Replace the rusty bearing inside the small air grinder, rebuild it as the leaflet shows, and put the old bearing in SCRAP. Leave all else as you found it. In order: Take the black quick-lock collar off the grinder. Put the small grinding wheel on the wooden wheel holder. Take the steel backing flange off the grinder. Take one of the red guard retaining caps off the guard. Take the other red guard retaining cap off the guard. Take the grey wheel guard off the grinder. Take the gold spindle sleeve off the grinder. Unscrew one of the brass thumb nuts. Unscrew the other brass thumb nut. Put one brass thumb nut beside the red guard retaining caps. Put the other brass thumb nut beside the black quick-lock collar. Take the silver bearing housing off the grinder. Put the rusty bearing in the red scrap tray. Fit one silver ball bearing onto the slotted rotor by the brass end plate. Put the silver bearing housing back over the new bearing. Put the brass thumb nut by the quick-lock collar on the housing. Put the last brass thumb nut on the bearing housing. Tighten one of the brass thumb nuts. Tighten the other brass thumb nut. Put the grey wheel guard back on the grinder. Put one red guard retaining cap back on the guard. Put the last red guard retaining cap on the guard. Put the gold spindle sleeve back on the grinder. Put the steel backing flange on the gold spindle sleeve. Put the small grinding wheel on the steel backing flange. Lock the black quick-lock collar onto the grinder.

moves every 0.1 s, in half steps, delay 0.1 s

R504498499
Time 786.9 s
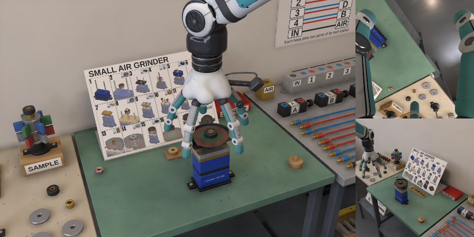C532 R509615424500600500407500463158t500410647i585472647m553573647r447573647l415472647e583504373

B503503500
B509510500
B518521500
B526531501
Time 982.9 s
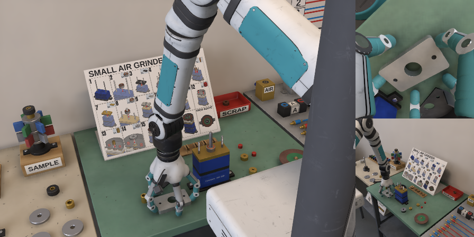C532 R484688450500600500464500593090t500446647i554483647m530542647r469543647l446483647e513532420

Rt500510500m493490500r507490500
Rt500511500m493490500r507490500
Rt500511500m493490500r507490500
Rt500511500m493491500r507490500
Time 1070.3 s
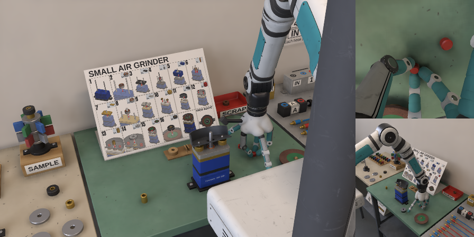C532 R550688500500600500586500552011t500487647i611464631m508511647r492511646l389464631e556540445

R502496499i494502505l506502505
R502480499i494502505r504494497l506502505
R499462498500504500500i494502505l506502504
R497438493500518500500i494502504l506502504
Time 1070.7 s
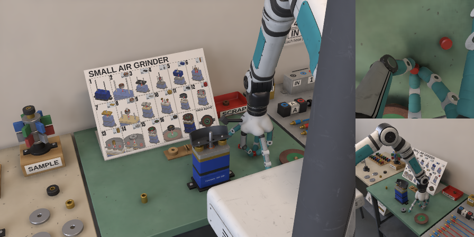C532 R550686500500600500586500551010t500487647i604466637m508511647r492511647l396466637e556537443

R495420483500534500500i497501502l506502504
R488406470500552500500l507502504
R480404461500564500500i497501502r505493496l507502504
R473406455498570501500t500510495m495492495l507502504
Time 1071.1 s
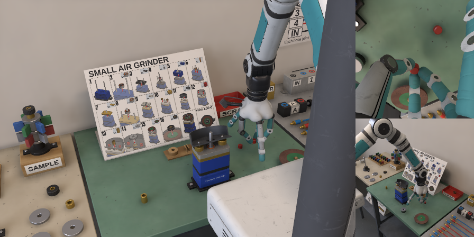C532 R548669496500600501597500524010t500487647i599468640m508511647r492511647l404469641e556522433

R465410451498574501500t500511494m494491494r506492495l506502503
R458416448498576501500t500512494
R448422445500576500500
R439434445500574500500r506491494
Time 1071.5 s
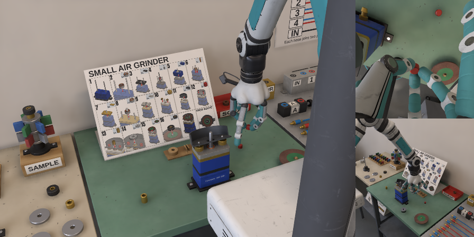C532 R540650486500600501595500470010t500487647i596469642m508510647r492511647l410471645e553509418

R432448448498570501500
R432474458498558501500
R441498472498542501500
R464518484498526501500
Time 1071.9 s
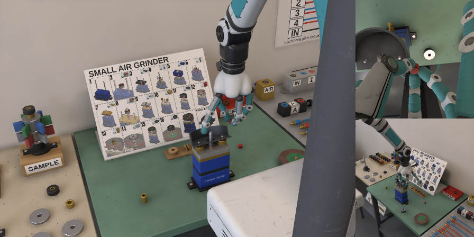C532 R525642476501600501571500430010t500487647i596469642m508510647r492511647l411471645e548505410

R484526493498516501500
R499518496t500510494m494492495r505493496
Rt500508495m495494496r504494497
hold
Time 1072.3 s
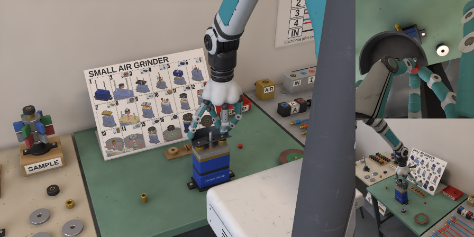C532 R522646474501600499564499423010t500487647i596469642m508511647r492511647l411471645e546507412

Rr504494496
Rm496493496
hold
hold
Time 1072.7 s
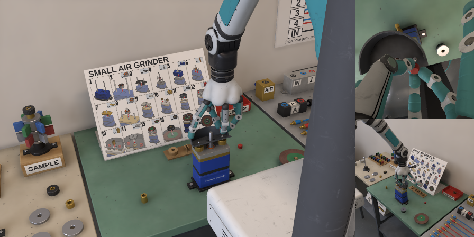C532 R522646474500600499564499423010t500487647i596469642m508511647r492511647l411471645e546507412

R504500500
hold
hold
hold
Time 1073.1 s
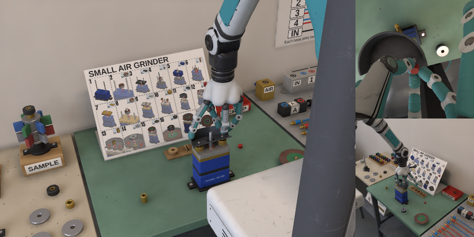C532 R522646475500600499564499423010t500487647i596469642m508510647r492511647l411471645e546507412

Ri502499498l494498497
hold
Rl493498496
Ri502499498l494498496
Ri503499498l494498496
